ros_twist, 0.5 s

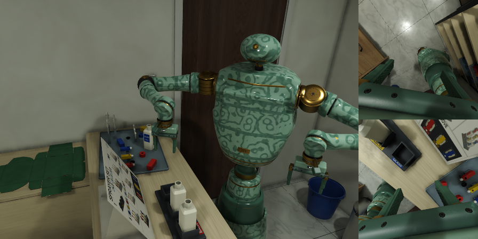R 365 -315 1052, 1 0 -100, 25 -97 0, 76. L 270 282 991, 0 0 -100, 0 -100 0, 110. Base. Camera 1286 196 1694, -82 -39 -42, -44 90 1

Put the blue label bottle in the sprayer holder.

right_twist: {linear: {x: -0.174, y: -0.171, z: -0.002}, angular: {x: 0.01, y: 0.00, z: -0.46}}
right_gripper: {position: 0.076}
left_twist: {linear: {x: 0.000, y: 0.000, z: 0.000}, angular: {x: 0.00, y: 0.00, z: 0.00}}
left_gripper: {position: 0.110}
cmd_vel: {linear: {x: 0.000, y: 0.000}, angular: {z: 0.000}}
